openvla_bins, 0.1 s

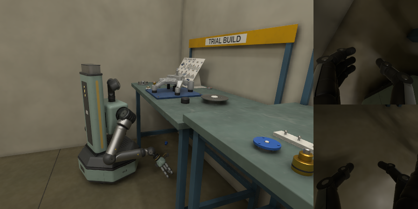R 116 563 1494, 70 71 -3, -3 -1 -100, 53, tips 0 -36 145, 23 102 129, 0 35 146, -23 102 129. L -408 373 2126, 13 90 42, 76 18 -63, 44, tips 0 32 145, 23 -30 146, 0 -30 146, -23 -30 146. Base. Camera 1088, 1 -96 -28

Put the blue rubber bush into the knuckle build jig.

133 121 145 131 119 122 108 128 128 128 128 128 128 128 128 128 128 128 128 128 128 128 128 128 128 89 128 128 128 128 128 128 128 128 128 128 128 128 128 128 128
